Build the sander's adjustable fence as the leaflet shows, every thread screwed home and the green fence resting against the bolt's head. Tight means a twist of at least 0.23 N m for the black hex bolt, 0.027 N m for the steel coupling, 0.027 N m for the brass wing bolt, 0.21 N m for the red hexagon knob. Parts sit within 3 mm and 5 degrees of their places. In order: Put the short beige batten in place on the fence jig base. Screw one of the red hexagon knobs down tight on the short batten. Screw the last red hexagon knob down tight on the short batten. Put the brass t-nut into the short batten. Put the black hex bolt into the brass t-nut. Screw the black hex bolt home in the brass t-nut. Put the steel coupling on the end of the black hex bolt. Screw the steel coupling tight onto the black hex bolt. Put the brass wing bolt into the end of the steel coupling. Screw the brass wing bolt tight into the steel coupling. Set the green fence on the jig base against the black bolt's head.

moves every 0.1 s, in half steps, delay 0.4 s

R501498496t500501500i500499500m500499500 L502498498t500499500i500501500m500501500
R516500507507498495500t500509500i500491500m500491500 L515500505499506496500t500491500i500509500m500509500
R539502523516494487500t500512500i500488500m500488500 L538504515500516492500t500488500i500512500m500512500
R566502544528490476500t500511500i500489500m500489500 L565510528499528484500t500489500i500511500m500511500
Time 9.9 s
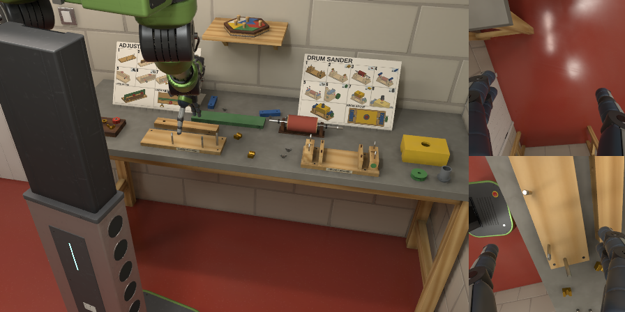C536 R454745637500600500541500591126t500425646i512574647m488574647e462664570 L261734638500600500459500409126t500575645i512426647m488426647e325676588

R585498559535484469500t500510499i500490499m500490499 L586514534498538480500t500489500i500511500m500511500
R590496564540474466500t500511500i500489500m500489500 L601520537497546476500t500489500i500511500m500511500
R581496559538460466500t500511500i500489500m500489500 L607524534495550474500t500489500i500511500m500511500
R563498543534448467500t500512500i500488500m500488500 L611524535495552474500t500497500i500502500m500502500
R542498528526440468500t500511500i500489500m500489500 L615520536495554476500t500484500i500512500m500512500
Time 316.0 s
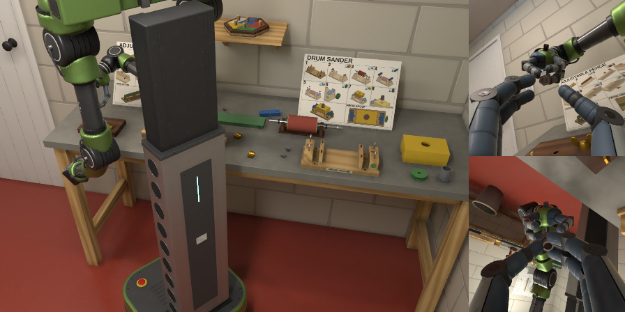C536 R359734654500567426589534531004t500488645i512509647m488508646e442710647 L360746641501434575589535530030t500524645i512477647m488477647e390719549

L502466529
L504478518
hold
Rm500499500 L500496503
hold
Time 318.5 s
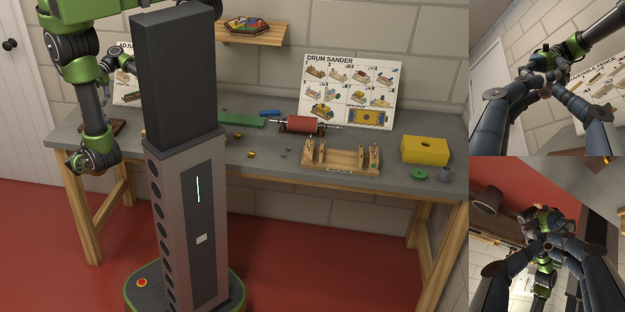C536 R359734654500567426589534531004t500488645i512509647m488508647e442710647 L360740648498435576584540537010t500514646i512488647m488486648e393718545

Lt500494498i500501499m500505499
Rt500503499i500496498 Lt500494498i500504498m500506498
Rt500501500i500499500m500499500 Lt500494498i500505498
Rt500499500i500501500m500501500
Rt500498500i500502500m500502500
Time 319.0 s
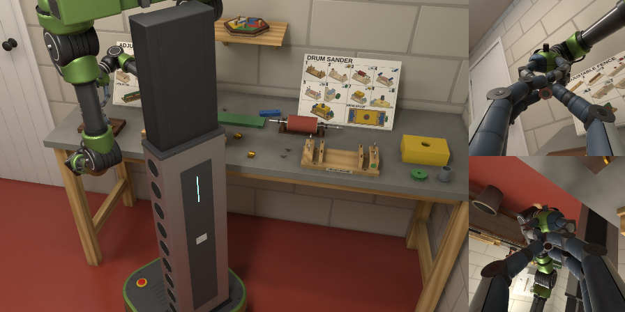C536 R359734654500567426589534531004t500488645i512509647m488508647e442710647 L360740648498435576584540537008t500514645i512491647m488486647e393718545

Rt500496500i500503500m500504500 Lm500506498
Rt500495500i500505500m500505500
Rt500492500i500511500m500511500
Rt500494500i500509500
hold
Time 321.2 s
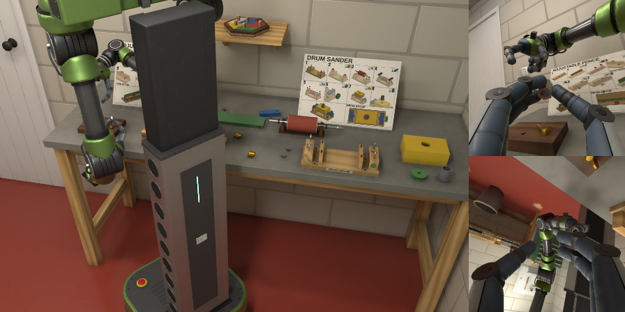C536 R360729660500567426589534531026t500478646i512521647m488521647e440708651 L377750640489448585595520525007t500513645i512491646m488487647e397716533

L579544452456530486500m500508497
L570538460460526488500
L562532471466522489500t500494498i500504498m500506498
L545522495477514493500
L530510515486508496500
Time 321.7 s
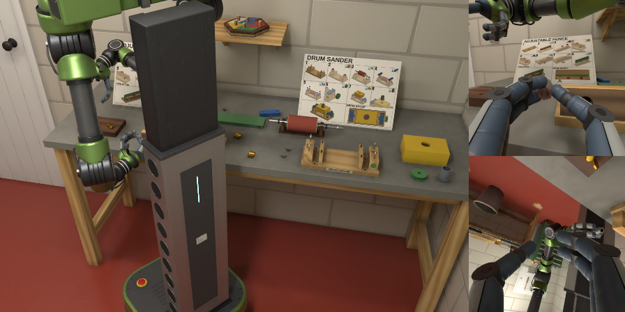C536 R360729660500567426589534531026t500478646i512521647m488521647e440708651 L399760631503478597600510499006t500513645i512492646m488487647e396711517

L516502520
hold
hold
hold
hold
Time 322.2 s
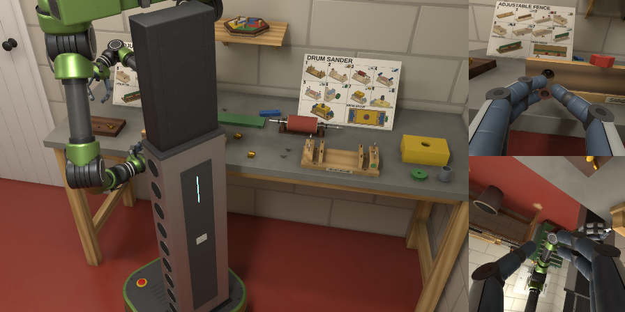C536 R359729660500567426589534531026t500478646i512521647m488521647e439708651 L410767627516499599599501484007t500513645i512492646m488487647e390709511

L501498502
L501496507
L500494510
L500494513
L501494514
L501494514
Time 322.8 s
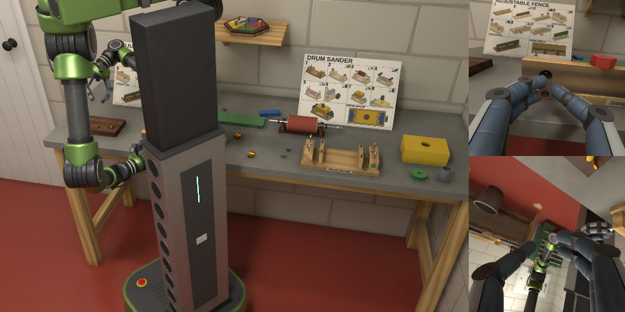C536 R360729660500567426589534531026t500478646i512521647m488521647e440708651 L411767629517500599599500483007t500513645i512492646m488487647e389709512

L502496512500502500500
L503498508
L502498506
L504498505
L504498505
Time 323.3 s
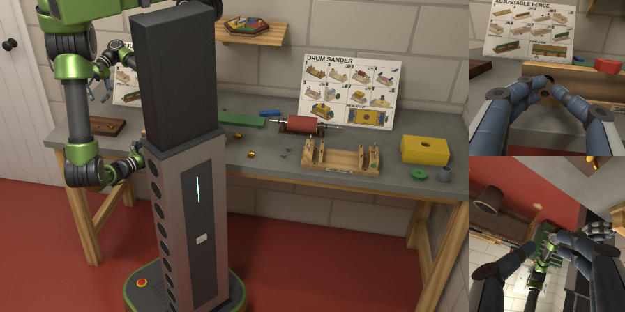C536 R360729660500567426589534531026t500478646i512521647m488521647e440708651 L411766631517500599599500483007t500513645i512492646m488487647e389710513

L505498506
L505498506
L503498508
L502498509
L500498497
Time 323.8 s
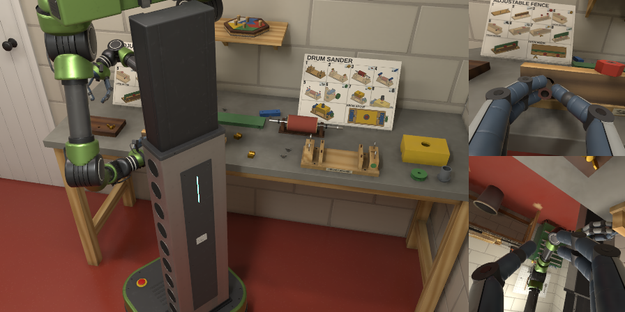C536 R360729660500567426589534531026t500478646i512521647m488521647e440708651 L411766633517500598598500483007t500513645i512492646m488487647e389711515

hold
hold
Lt500493497i500503499
hold
hold
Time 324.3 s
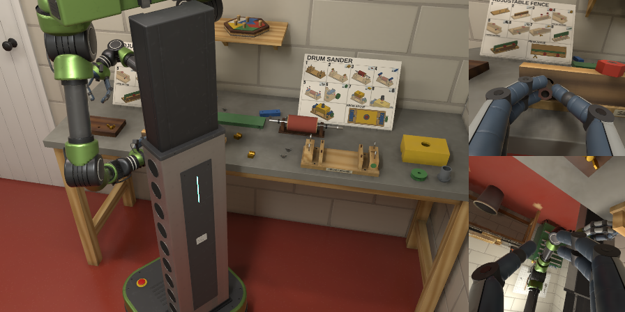C536 R360729660500567426589534531026t500478646i512521647m488521647e440708651 L412766633517500598598500483007t500514645i512492646m488487647e388711515

L502498499508500539500
L502498499517500576500t500492497m500507497
L502500499523500607500t500493498i500503500m500506498
L502500499523500609500
L500498497518500580500
L501498494t500492497i500503498m500507497
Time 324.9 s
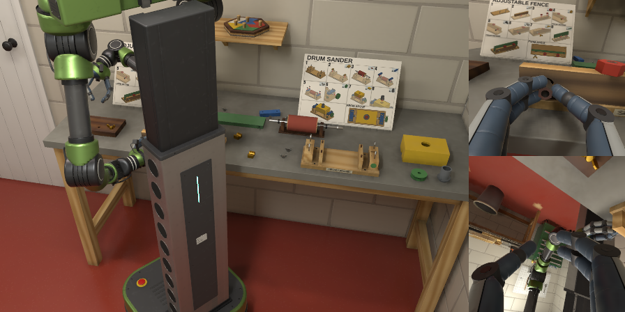C536 R360729660500567426589534531026t500478646i512521647m488521647e440708651 L412766634517500598598504483007t500514645i512492646m488487647e388711515

L499498496t500493497m500506497
L501498494501498504500t500492497i500503499
Lt500491496i500503499m500507497
Lt500489496i500504499
hold
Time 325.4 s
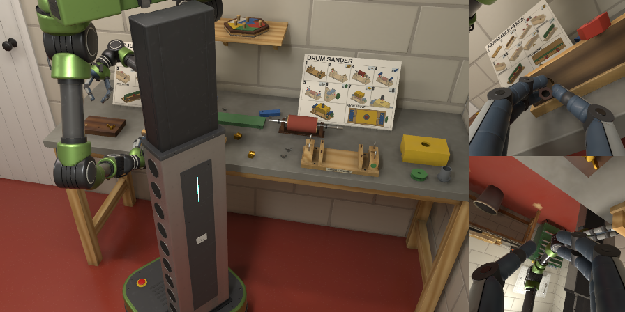C536 R360729660500567426589534531026t500478646i512521647m488521647e440708651 L412766633519497598576563487007t500514646i512493647m488487647e383708510

Lt500490496
hold
hold
L502500499500500500500
hold
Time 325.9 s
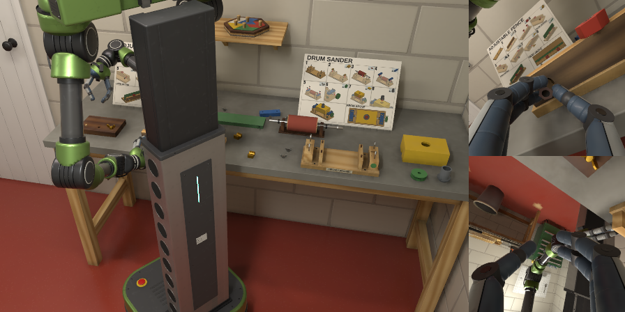C536 R360729660500567425589534531026t500478646i512521647m488521647e440708651 L412766633518497598575565488007t500514646i512493646m488488646e382708509

hold
L500498497
L502500499500500500500
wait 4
Lt500495498i500502499m500504499
Lt500501500i500501500m500501500
Lt500502500i500499500m500499500
Lt500503500i500497500m500497500
Lt500503500i500495500m500496500
Lt500507500i500486500m500491500
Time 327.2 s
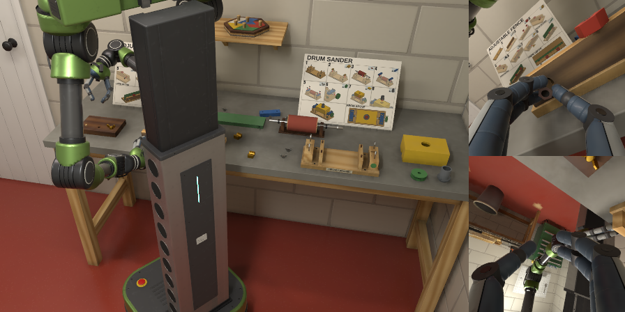C536 R360729660500567426589534531026t500478646i512521647m488521647e440708651 L412766633518497598575565488007t500514645i512493646m488487646e382708510

Lt500515500i500476500m500483500
Lt500522500i500474500m500478500
Lt500526500i500473500m500474500
Lt500527500i500474500m500473500
Lt500533499i500473500m500472500
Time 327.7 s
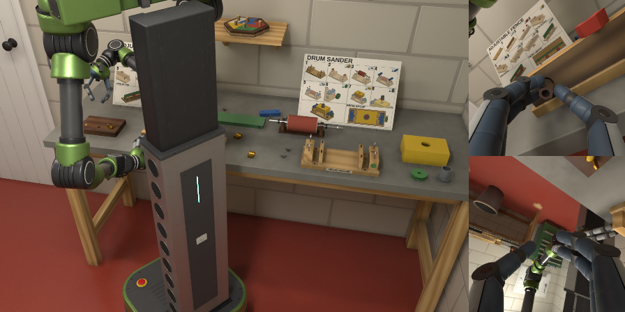C536 R360729660500567426589534531026t500478646i512521647m488521647e440708651 L412766633518497598575565488017t500519646i512487647m488483647e382708509

Lt500541495i500475500m500475500
Lt500541491i500480499m500480499
Li500487499
Lt500529487
Lt500529486
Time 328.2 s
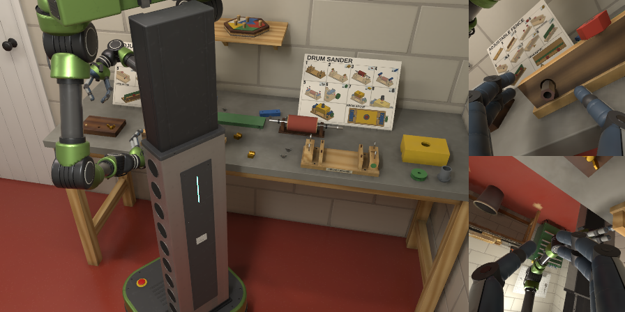C536 R359729660500567426589534531026t500478646i512521647m488521647e440708651 L411765634518497598575565488085t500549647i512447647m488446648e382708509

Lt500530484
Lt500532483
L498510501498500497500t500533482
L483504501494502482500t500534481
L466500502490504472500t500534480
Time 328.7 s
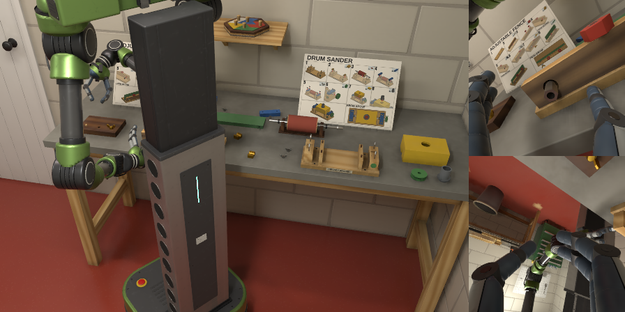C536 R359729660501567426589534531026t500478646i512521647m488521647e439708651 L411764633518496598576564488122t500565650i512426646m488426646e383708509

L460498504488506469500t500529481
L458496502490506472500t500520486
L463494501491506476500t500510492
L467490503494504479500t500500501
L475490504495502484500t500482512
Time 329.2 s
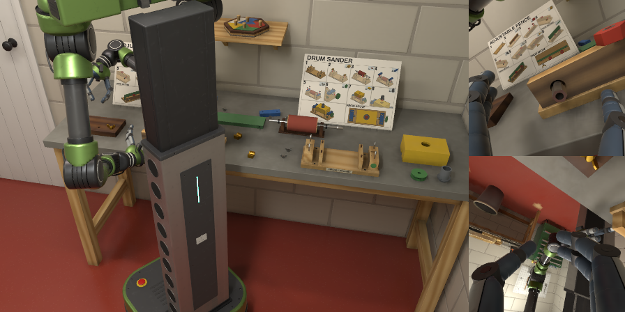C536 R360729660500567425589534531026t500478646i512521647m488521647e440708651 L407763635519497598584553486126t500585640i512426646m488426646e389709510

L484492505497502487500t500478514
Lt500481511
Lt500489505
L502498499500500500500
Lt500498501
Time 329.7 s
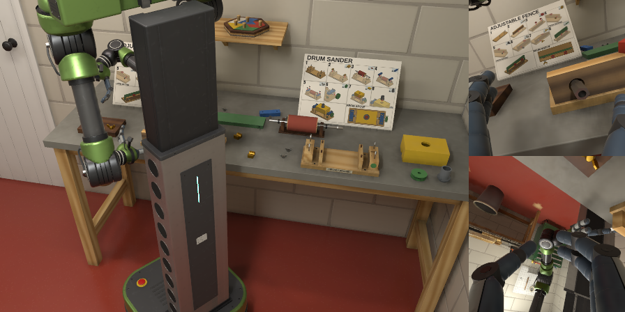C536 R360729660500567426589534531026t500478646i512521647m488521647e440708651 L400762636521499598591537480126t500590637i512426646m488426646e401710517

hold
L500498500
L490496503
L479492506499500498500
L476502509
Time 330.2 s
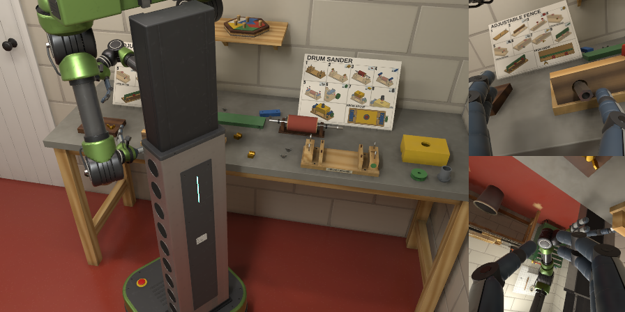C536 R360729660500567426589534531026t500478646i512521647m488521647e440708651 L400762636522499598591535480126t500575645i512426646m488426646e402711518

L476512509
L476516509t500496502
L473510508
L474498506t500494503
L475484504t500493503
L486472501
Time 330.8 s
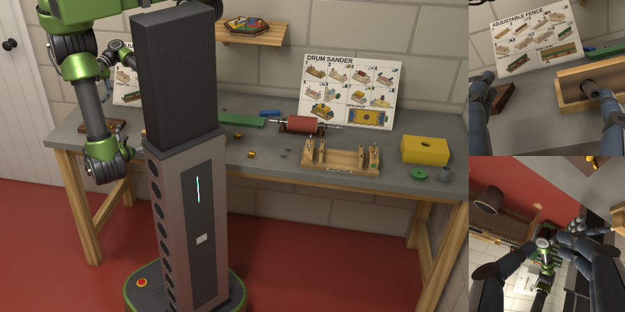C536 R360729660500567426589534531026t500478646i512521647m488521647e440708651 L396762637522500598592534479126t500579644i512426646m488426646e404712521

L497466500t500495502
L510462497
L522464495
L529476495t500502499
L533490494t500504498
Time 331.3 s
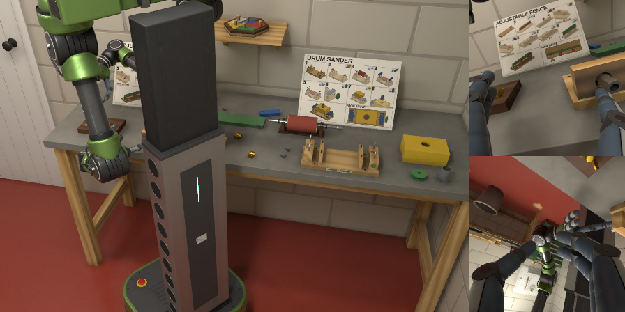C536 R359729660500567425589534531026t500478646i512521647m488521647e440708651 L391762638522500598591535480126t500574646i512426646m488426646e405713525

L531504494t500506497
L523512494t500506498
L515522496t500505498
L506530498
L494534502t500502499
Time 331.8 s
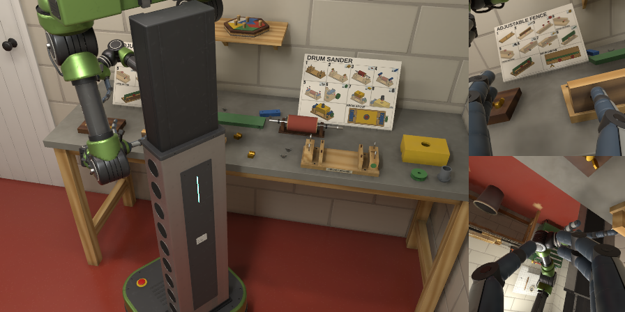C536 R360729660500567426589534531026t500478646i512521647m488521647e440708651 L395756638522500598592534480126t500570647i512426646m488426646e405711520

L484532505
L477522506t500498501
L474510506t500496502
L473496504t500495502
L475484504
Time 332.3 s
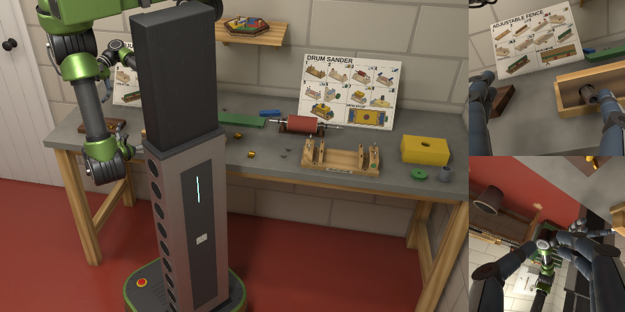C536 R360729660500567426589534531026t500478646i512521647m488521647e440708651 L397761637522500598592534479126t500578644i512426646m488426646e403711520

L484470502t500494502
L493460501t500495502
L509458498
L520458497
L528476493t500502500
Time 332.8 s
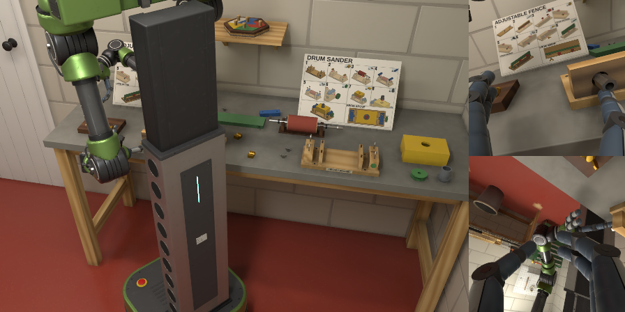C536 R360729660500567425589534531026t500478646i512521647m488521647e440708651 L392763638522500598592535479126t500577644i512426646m488426646e404713525

L532488492t500504499
L529504492t500504499
L522514493500500500500
L513524494
L505532496
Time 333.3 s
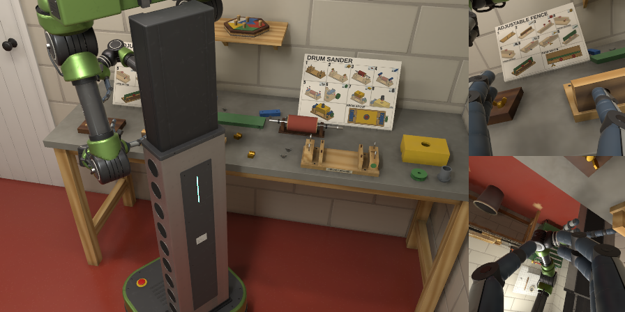C536 R360729660500567426589534531026t500478646i512521647m488521647e440708651 L393756638522500598591535480126t500571647i512426646m488426646e406711522

L496536501
L485536504
L475526507t500496501
L477516506t500495502
L497510502t500494502
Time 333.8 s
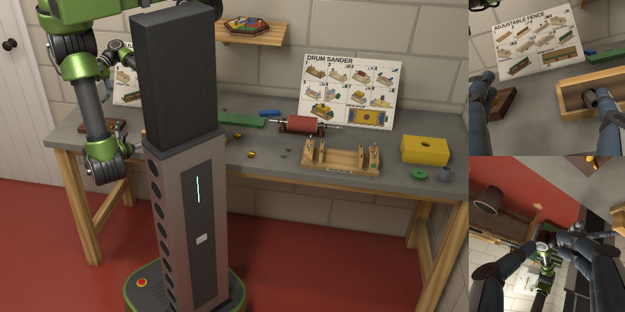C536 R360729660500567426589534531026t500478646i512521647m488521647e440708651 L397758637522500598592534480126t500577645i512426646m488426646e404711519

L523504494t500495502
L541488490t500496501
L540468489
L519450495
L498448501
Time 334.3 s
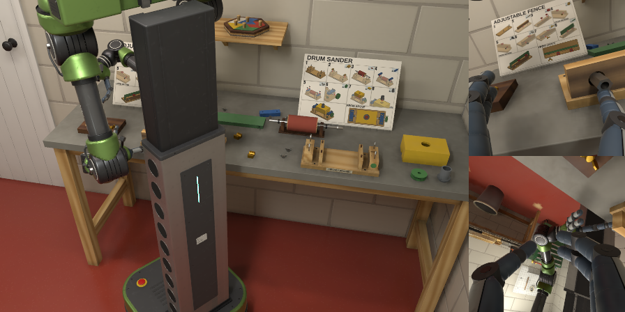C536 R359729660500567425589534531026t500478646i512521647m488521647e439708651 L394764638522500598592534479126t500576645i512426646m488426646e404713524

L485466504t500501500
L484488505t500502500
L490510500t500502500
L497522500
L496530498
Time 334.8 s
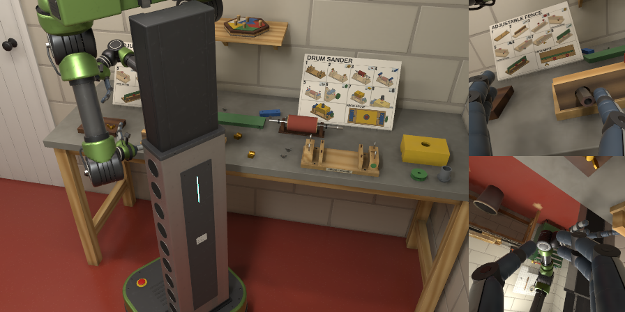C536 R360729660500567426589534531026t500478646i512521647m488521647e440708651 L399758637522500598592534480126t500572646i512426646m488426646e403710517

L492534499
L482530504
L481526505
L497520502t500494503
L516512498t500493503
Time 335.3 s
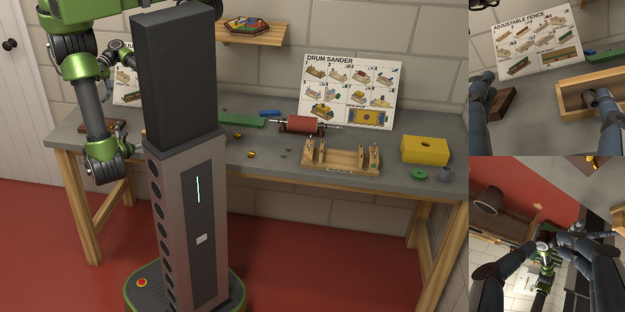C536 R360729660500567426589534531026t500478646i512521647m488521647e440708651 L397759637522500598592533479126t500577645i512426646m488426646e404711520

L532492495t500493502
L533470494
L516452495t500501500
L496448498
L484464500t500502500
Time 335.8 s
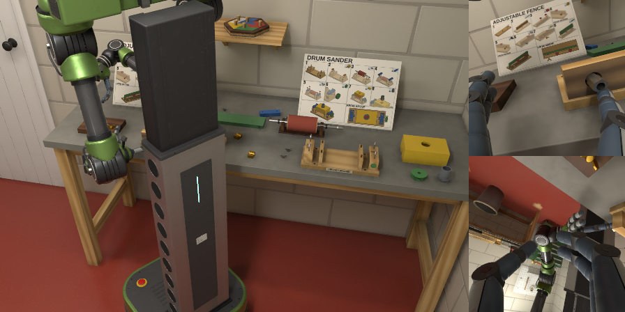C536 R359729660500567425589534531026t500478646i512521647m488521647e439708651 L396764638522500598592534479126t500576645i512426646m488426646e403712523

L483488501
L492510499
L497522500
L500528500
L494532502t500499500
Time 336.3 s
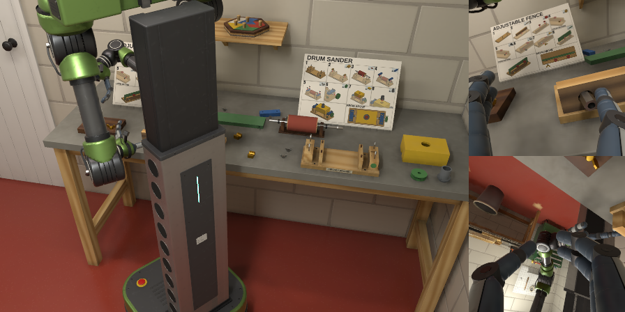C536 R360729660500567426589534531026t500478646i512521647m488521647e440708651 L398757637522500598592535480126t500575646i512426646m488426646e404710518

L487530506
L482524507t500495501
L496518501t500493502
L513512497t500493503
L529492492t500493503
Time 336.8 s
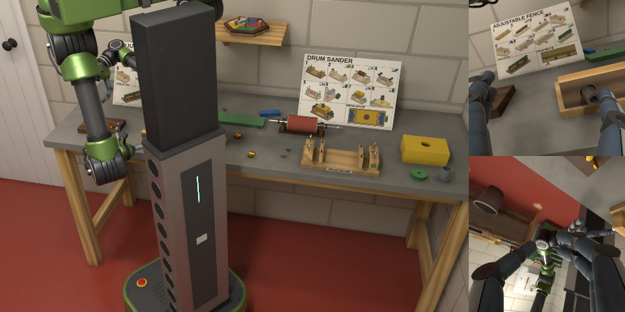C536 R360729660500567426589534531026t500478646i512521647m488521647e440708651 L397760637522500598592533479126t500579644i512426646m488426646e404711520

L534474491t500494503
L525470493t500498501
Lt500501500
hold
Lt500503499
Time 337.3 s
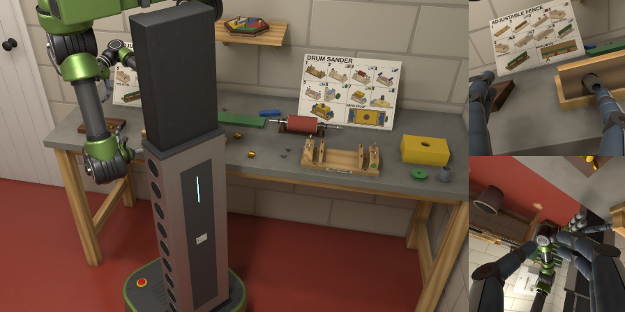C536 R359729660500567425589534531026t500478646i512521647m488521647e440708651 L397764637522500598592534479126t500574645i512426646m488426646e403712521

L502500499
hold
L499490498
L492472499
L486468501
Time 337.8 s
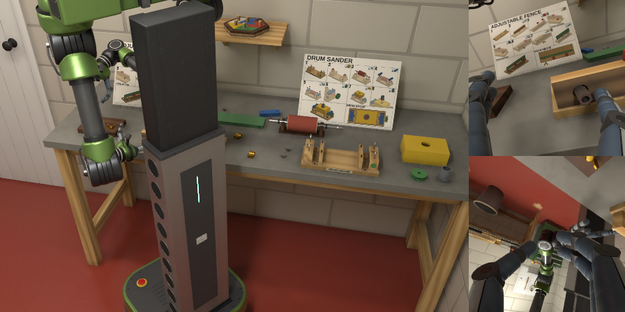C536 R360729660500567426589534531026t500478646i512521647m488521647e440708651 L400760636522500598592534480126t500574646i512426646m488426646e402710517

L484482502
L487504503
L494520502
L498528501
L496532501
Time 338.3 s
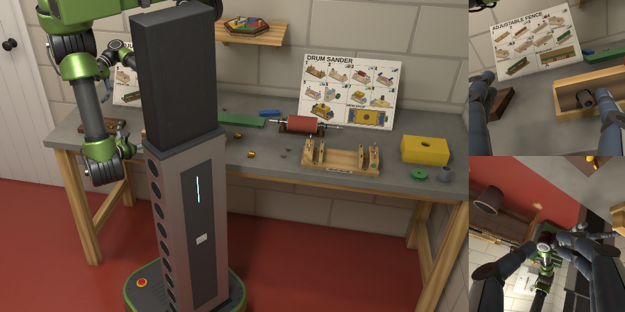C536 R360729660500567426589534531026t500478646i512521647m488521647e440708651 L399757636522500598592534480126t500575646i512426646m488426646e403710517

L490530503
L482526504t500496502
L490522503t500494503
L508518501
L525502496t500494502
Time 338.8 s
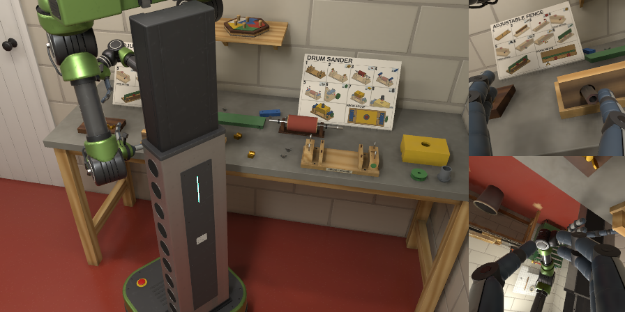C536 R360729660500567426589534531026t500478646i512521647m488521647e440708651 L397760637522500598592534479126t500578644i512426646m488426646e404711520

L534480491
L528470490t500500499
L518476494t500503499
L509488498
hold
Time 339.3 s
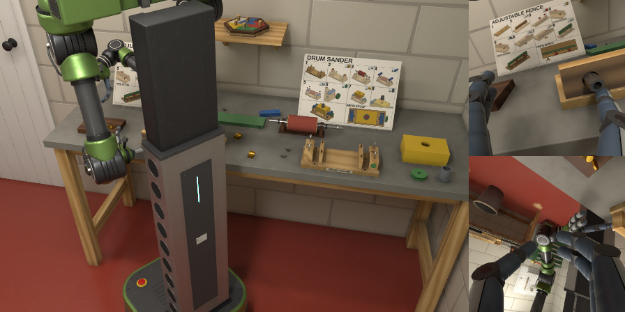C536 R359729660500567425589534531026t500478646i512521647m488521647e440708651 L397765637522500598592534480126t500574646i512426646m488426646e403712522

hold
hold
L498500481t500496500i500504500m500504500
L498502466500500497500t500488500i500512500m500512500
L507508461497498487500t500488500i500512500m500512500
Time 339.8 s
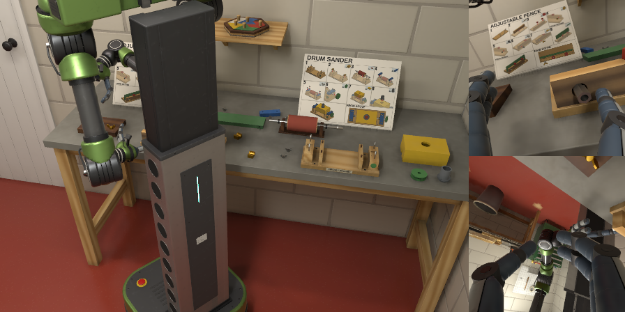C536 R360729660500567426589534531026t500478646i512521647m488521647e440708651 L400761636522500598592534480126t500575645i512426646m488426646e402711518

L522512473494496474500t500489500i500511500m500511500
L532514482494496464500t500489500i500511500m500511500
L536514487493496459500t500489500i500511500m500511500
L534514485492496458500t500489500i500511500m500511500
L533514487492496458500t500489500i500511500m500511500
